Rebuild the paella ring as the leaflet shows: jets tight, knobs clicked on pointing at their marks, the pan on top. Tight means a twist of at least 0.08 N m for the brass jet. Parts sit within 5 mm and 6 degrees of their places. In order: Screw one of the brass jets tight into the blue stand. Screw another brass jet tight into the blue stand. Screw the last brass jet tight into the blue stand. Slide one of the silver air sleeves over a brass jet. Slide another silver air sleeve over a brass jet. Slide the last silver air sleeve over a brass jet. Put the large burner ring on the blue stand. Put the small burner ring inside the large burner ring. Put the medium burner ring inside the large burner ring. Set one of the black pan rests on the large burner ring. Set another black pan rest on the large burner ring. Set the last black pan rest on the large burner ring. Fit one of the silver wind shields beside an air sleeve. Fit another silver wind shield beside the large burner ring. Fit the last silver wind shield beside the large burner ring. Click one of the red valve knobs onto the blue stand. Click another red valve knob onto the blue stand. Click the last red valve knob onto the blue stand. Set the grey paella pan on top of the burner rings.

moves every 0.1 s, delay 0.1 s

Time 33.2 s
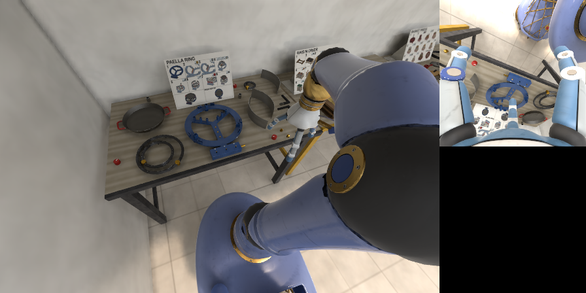C554 R561608338500600500403499475142t500418647i571541647m429541647e535530263

hold
R500497500
R500491500e500491500
R500483500e500482500
R500477500e500478500
R500475500e500479499
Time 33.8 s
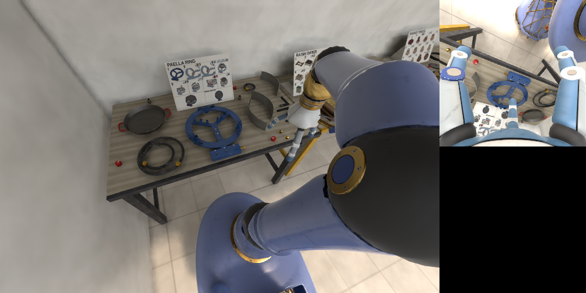C554 R561608338500600500403500475142t500418647i571541647m429541647e535531263

R500477500e500480500
R500480500e500480500
R500484500e500480501
R500491500e500484501
R500497500
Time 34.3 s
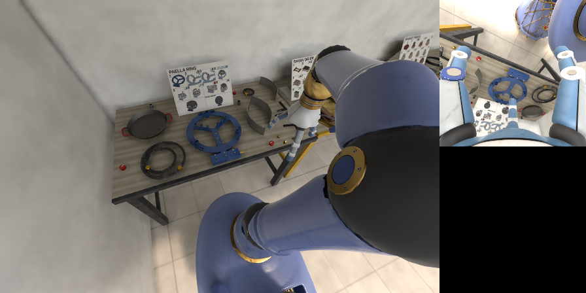C554 R561608338500600500403500475142t500418647i571541647m429541647e535531263

hold
hold
hold
R501501501
R504507507t500506500i495497500m505497500
R509516514t500512500i490494500m510494500
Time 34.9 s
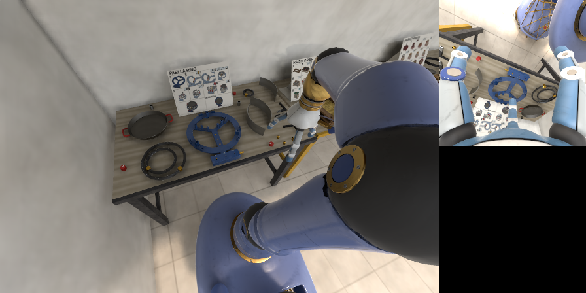C554 R562609339500600500403500475142t500418647i571541647m429541647e535530265

R515527523t500511500i490494500m510494500
R521536530t500509499i491495499m509495499
R524543536t500506500i491495500m509495500
R525545538t500505500i490495500m510495500
R525545538t500506500i490494500m510494500
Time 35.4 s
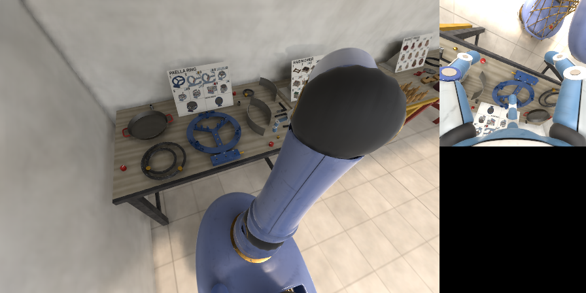C554 R570625352499600499403499475115t500433647i557533647m443533647e532531288

R524545538t500507500i490494500m510494500
R525545538t500508500i490494500m510494500
R526545538t500508500i490494500m510494500
R526546538t500508500i490494500m510494500
R526546539t500508500i490494500m510494500
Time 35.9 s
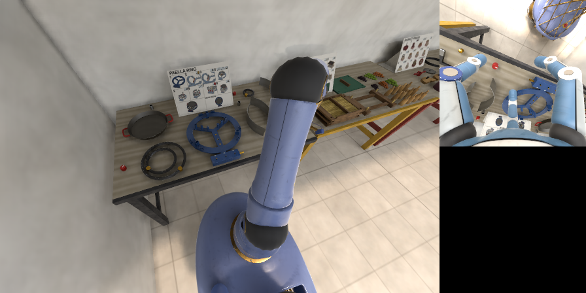C554 R586653375499600498403499475082t500445647i540523647m460523647e540551327

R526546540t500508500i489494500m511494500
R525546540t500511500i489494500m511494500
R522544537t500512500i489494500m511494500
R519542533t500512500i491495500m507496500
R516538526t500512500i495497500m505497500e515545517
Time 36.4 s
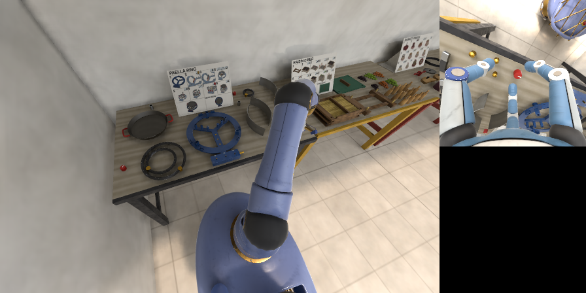C554 R598675394499600498403499475051t500459647i526515647m474515647e550573342

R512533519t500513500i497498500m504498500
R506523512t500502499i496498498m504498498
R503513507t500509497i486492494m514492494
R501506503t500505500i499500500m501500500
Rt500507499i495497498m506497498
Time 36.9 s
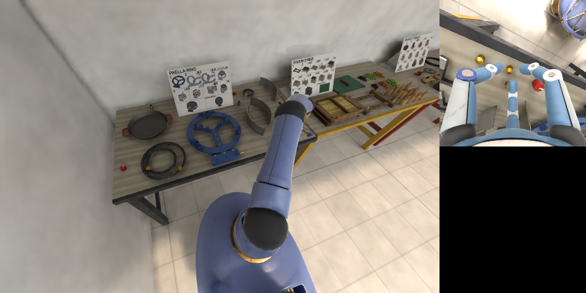C554 R603690403499600499403499475028t500472646i517510645m483510645e557591348

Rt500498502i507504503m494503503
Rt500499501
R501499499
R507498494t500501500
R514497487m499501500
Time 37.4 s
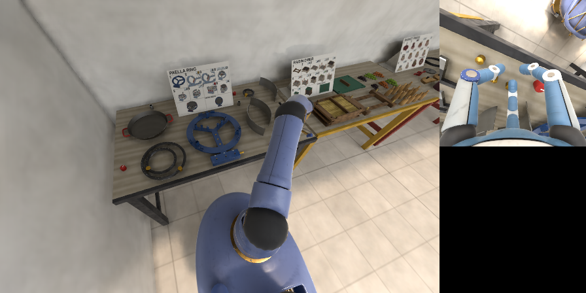C554 R603691403500600500403500475029t500476647i519511647m481511647e557591348

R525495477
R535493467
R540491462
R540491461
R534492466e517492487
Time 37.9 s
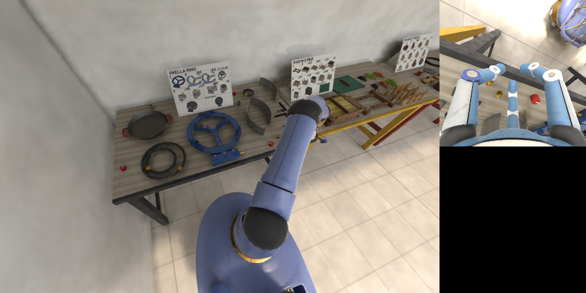C554 R621687387500600500403500475030t500477647i520512647m480512647e568584340

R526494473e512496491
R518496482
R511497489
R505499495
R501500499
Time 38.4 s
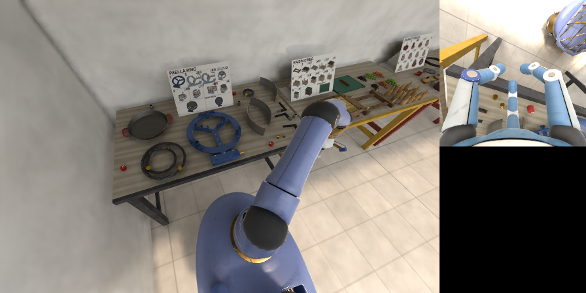C554 R632685376500600500403499475030t500477647i520512647m480512647e573582337

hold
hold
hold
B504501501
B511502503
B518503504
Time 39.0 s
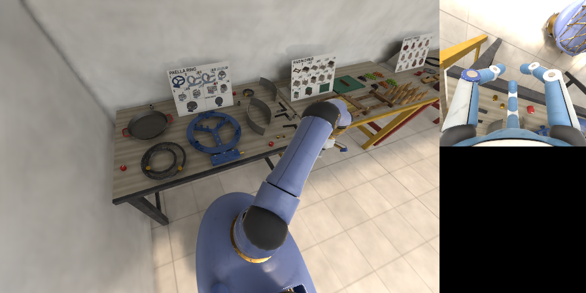C554 R632685376500600500403499475030t500477647i520512647m480512647e572582337

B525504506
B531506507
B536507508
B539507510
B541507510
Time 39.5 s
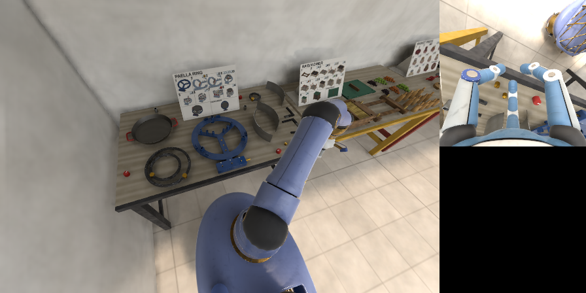C554 R632685376500600500403500475030t500477647i520512647m480512647e571582339

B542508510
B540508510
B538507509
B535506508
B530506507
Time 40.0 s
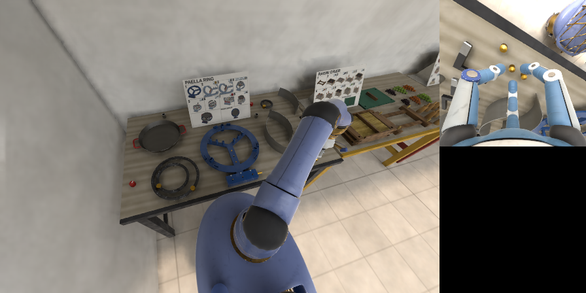C554 R632685376500600500403500475030t500477647i520512647m480512647e573582337

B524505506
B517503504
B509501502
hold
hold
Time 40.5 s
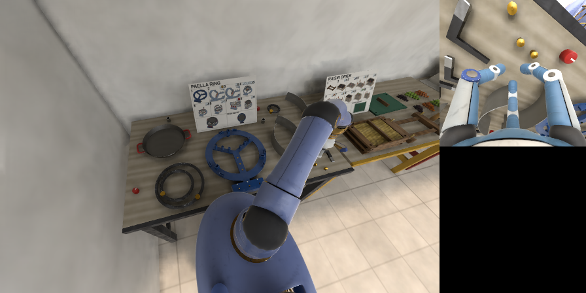C554 R632685375500600499403500475030t500477647i520512647m480512647e573582336

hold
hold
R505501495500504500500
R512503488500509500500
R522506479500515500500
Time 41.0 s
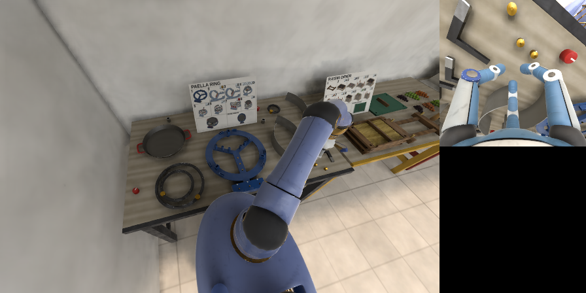C554 R634685374500600500402500479030t500477647i520512647m480512647e574583336

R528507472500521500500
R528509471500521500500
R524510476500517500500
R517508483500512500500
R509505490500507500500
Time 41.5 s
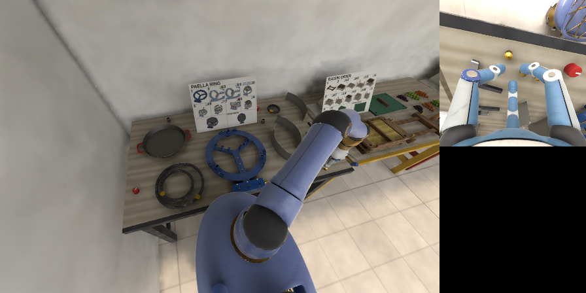C554 R646689361499600500401499511030t500477647i520512647m480512647e582587332

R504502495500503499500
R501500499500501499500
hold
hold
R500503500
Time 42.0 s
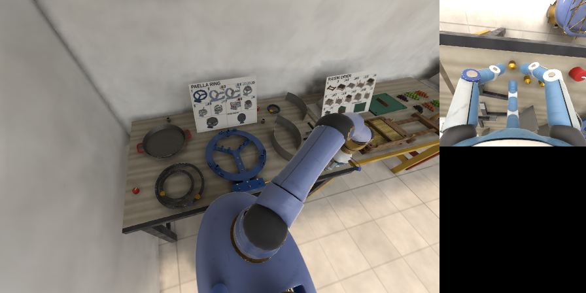C554 R648691359500600500402500518030t500477647i520512647m480512647e583588331

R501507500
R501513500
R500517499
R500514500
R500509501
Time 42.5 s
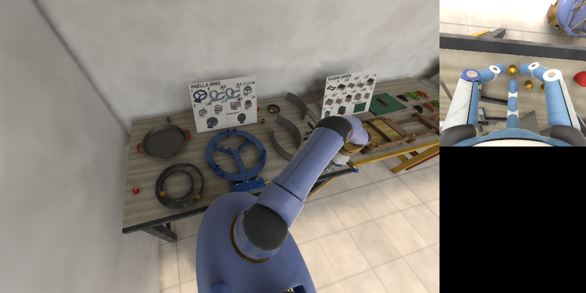C554 R649696358500600500402500518030t500477647i520512647m480512647e584591331

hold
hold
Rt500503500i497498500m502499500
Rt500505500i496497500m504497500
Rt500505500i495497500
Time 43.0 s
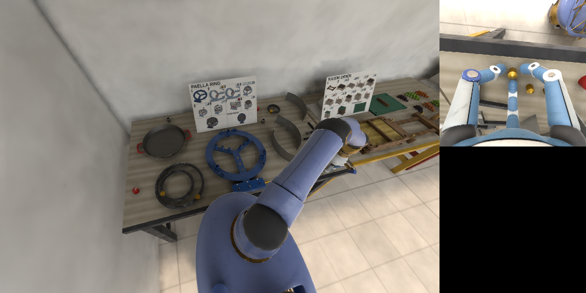C554 R649698359500600500402500518025t500480647i518510647m482511647e585593331

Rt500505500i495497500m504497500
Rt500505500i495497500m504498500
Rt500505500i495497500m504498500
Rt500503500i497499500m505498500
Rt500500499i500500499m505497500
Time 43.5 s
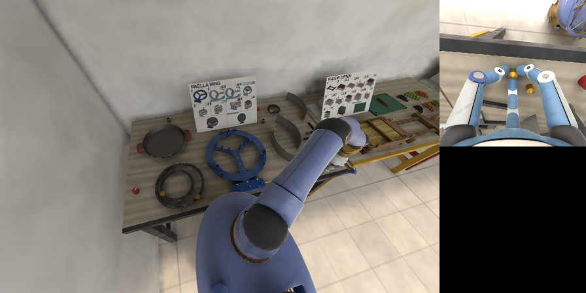C554 R649698359500600500402500518014t500485647i513508648m487508647e585593331

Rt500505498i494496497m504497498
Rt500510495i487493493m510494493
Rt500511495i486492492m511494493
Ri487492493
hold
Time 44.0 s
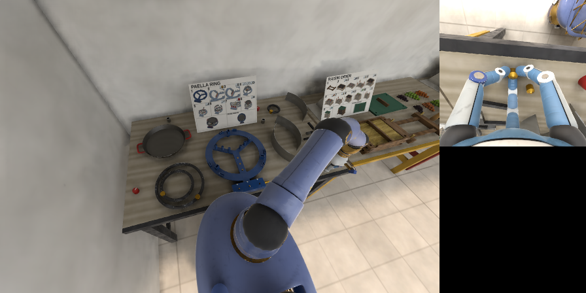C554 R649698359500600500402500518012t500486646i512507647m488507646e585593331

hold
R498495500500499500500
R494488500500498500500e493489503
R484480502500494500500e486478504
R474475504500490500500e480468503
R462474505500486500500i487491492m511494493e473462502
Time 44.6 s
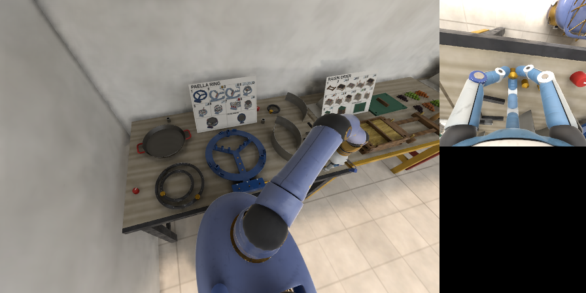C554 R645694359500600500401500513012t500486646i512507647m488507646e581588332

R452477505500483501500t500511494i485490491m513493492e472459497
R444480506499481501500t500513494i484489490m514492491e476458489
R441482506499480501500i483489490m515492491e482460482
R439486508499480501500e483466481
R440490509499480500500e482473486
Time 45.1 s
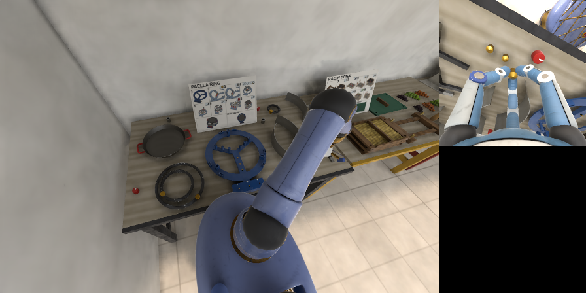C554 R619682362500600500402500481011t500486646i512507647m489506646e568565328

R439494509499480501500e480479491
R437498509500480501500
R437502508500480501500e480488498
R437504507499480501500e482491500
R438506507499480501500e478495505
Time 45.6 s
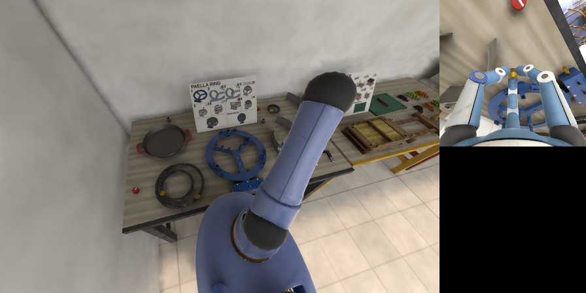C554 R585679367500600500416500445011t500486647i512507647m489507646e556553324

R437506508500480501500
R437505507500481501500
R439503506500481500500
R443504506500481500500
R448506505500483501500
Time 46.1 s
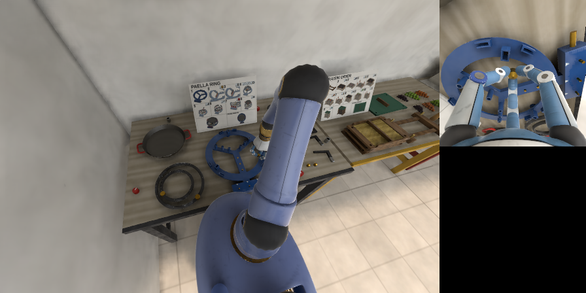C554 R550682371501600500443500418011t500486647i512507647m489507646e542551327

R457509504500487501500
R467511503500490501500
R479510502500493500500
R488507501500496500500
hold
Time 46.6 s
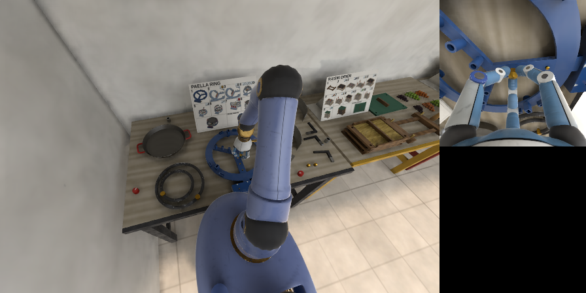C554 R529687373501600499464500407011t500486647i512507647m489507646e532554331

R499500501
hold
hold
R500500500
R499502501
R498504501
